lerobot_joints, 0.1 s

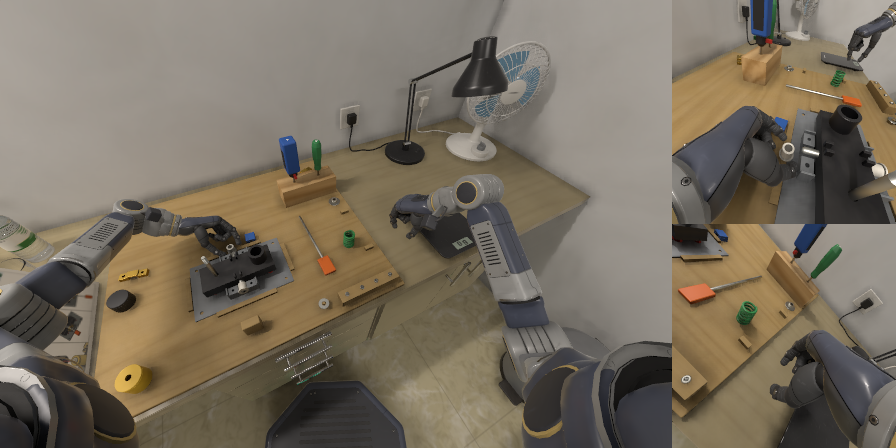R joints 47 42 -51 93 52 -84 -23, 524 -201 85, -1 1 -100, 76 65 0, 19, tips 15 23 125, 15 71 126, 6 43 74, -10 40 66, -21 39 59. L joints 55 69 -94 42 135 -79 -46, 513 289 37, -42 -57 -71, -81 59 0, 23, tips 14 -21 124, 15 -73 126, 7 -44 75, -10 -40 66, -21 -39 59. Torso joints 523. Base. Head -2 50. Camera 111 -2 609, 64 -2 -77, -3 -100 0
{"right_j1.pos": 47.4, "right_j2.pos": 41.8, "right_j3.pos": -51.3, "right_j4.pos": 93.3, "right_j5.pos": 52.0, "right_j6.pos": -83.8, "right_j7.pos": -23.0, "right_grip.pos": 20, "right_thumb_x.pos": 15.1, "right_thumb_y.pos": 22.7, "right_thumb_z.pos": 124.8, "right_index_x.pos": 15.5, "right_index_y.pos": 70.9, "right_index_z.pos": 125.7, "right_middle_x.pos": 6.1, "right_middle_y.pos": 43.1, "right_middle_z.pos": 74.1, "right_ring_x.pos": -9.9, "right_ring_y.pos": 40.0, "right_ring_z.pos": 66.0, "right_little_x.pos": -21.2, "right_little_y.pos": 39.3, "right_little_z.pos": 59.3, "left_j1.pos": 54.5, "left_j2.pos": 68.7, "left_j3.pos": -93.8, "left_j4.pos": 41.7, "left_j5.pos": 135.1, "left_j6.pos": -79.3, "left_j7.pos": -46.1, "left_grip.pos": 24, "left_thumb_x.pos": 14.4, "left_thumb_y.pos": -20.7, "left_thumb_z.pos": 124.1, "left_index_x.pos": 15.2, "left_index_y.pos": -72.7, "left_index_z.pos": 125.6, "left_middle_x.pos": 6.6, "left_middle_y.pos": -43.9, "left_middle_z.pos": 74.7, "left_ring_x.pos": -9.8, "left_ring_y.pos": -40.0, "left_ring_z.pos": 65.7, "left_little_x.pos": -21.2, "left_little_y.pos": -39.1, "left_little_z.pos": 59.4, "t1.pos": 522.5, "forward.pos": 0.0, "left.pos": 0.0, "turn_left.pos": 0.0, "pan.pos": -1.9, "tilt.pos": 49.9}

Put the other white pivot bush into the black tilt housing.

{"right_j1.pos": 47.4, "right_j2.pos": 41.8, "right_j3.pos": -51.3, "right_j4.pos": 93.3, "right_j5.pos": 52.0, "right_j6.pos": -83.8, "right_j7.pos": -23.0, "right_grip.pos": 20, "right_thumb_x.pos": 15.3, "right_thumb_y.pos": 22.8, "right_thumb_z.pos": 124.8, "right_index_x.pos": 15.4, "right_index_y.pos": 70.8, "right_index_z.pos": 125.7, "right_middle_x.pos": 6.1, "right_middle_y.pos": 43.0, "right_middle_z.pos": 73.7, "right_ring_x.pos": -10.0, "right_ring_y.pos": 40.3, "right_ring_z.pos": 65.5, "right_little_x.pos": -21.0, "right_little_y.pos": 39.5, "right_little_z.pos": 58.9, "left_j1.pos": 54.6, "left_j2.pos": 68.7, "left_j3.pos": -93.8, "left_j4.pos": 41.8, "left_j5.pos": 135.1, "left_j6.pos": -79.3, "left_j7.pos": -46.1, "left_grip.pos": 16, "left_thumb_x.pos": 15.4, "left_thumb_y.pos": -25.1, "left_thumb_z.pos": 124.2, "left_index_x.pos": 15.2, "left_index_y.pos": -66.4, "left_index_z.pos": 125.6, "left_middle_x.pos": 6.5, "left_middle_y.pos": -44.0, "left_middle_z.pos": 74.7, "left_ring_x.pos": -9.8, "left_ring_y.pos": -40.1, "left_ring_z.pos": 65.7, "left_little_x.pos": -21.4, "left_little_y.pos": -39.6, "left_little_z.pos": 59.1, "t1.pos": 522.5, "forward.pos": -0.1, "left.pos": 0.1, "turn_left.pos": 0.0, "pan.pos": -1.8, "tilt.pos": 49.9}
